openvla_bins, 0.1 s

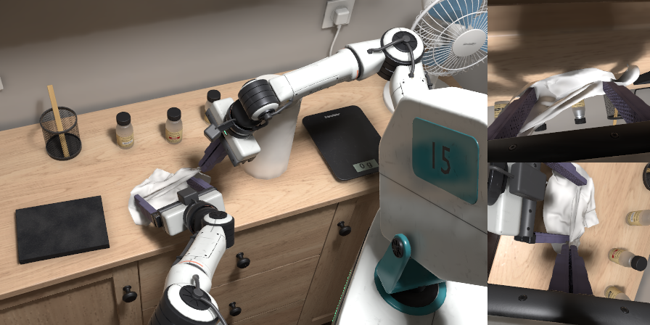R -81 4 1341, -42 46 78, -47 -85 25, 2. L -176 63 1383, -50 -26 83, -85 35 -40, 116. Camera 1962, 9 -65 -76

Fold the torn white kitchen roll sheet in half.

128 128 128 128 128 128 0 128 128 127 128 128 128 222
